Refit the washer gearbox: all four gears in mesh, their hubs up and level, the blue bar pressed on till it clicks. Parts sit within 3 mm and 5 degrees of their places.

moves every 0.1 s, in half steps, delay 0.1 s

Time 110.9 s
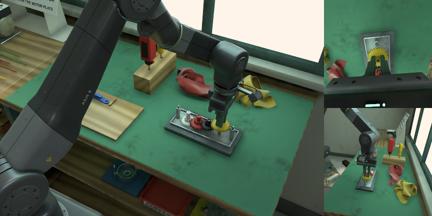C543 R546686440500600500448500415011e487563408

R497508500
R497508500
R497508500
R497508500
hold
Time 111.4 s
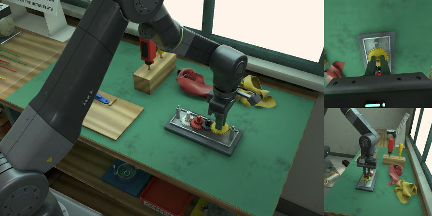C543 R546689440500600500448500415011e488564409

hold
R497500500500500500519
hold
hold
hold
hold
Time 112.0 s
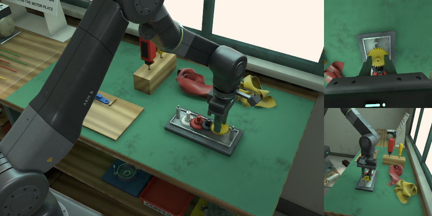C543 R545689441500600500448500415030e488565409

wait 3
R499492499
R496482501
R486470505
R474460513
R452458522
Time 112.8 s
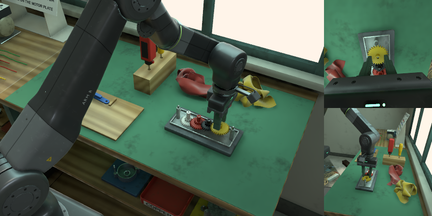C543 R544685441500600500448500415030e484561408

R431458531501500501500
R420464534
R419472536500500503500
R417480540
R417484543
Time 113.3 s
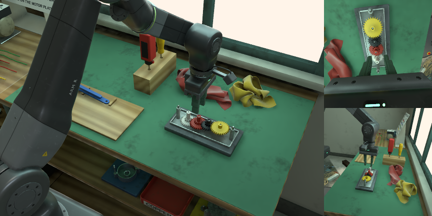C543 R525675450499600501448500415030e470553409

R416488541501500501500
R414492540
R414494540
R414496540501500501500
R415496537
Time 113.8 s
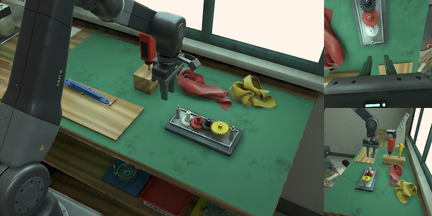C543 R501673462498600501448500415030e457549412

R413498535
R415502537501500501500
R414504540
R414506540501502504500
R417508540
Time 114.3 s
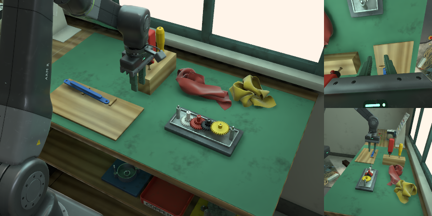C543 R477674473497600502447500415030e445549416

R420512540501500501500
R420514540
R420514537501500501500
R420516537
R419518536
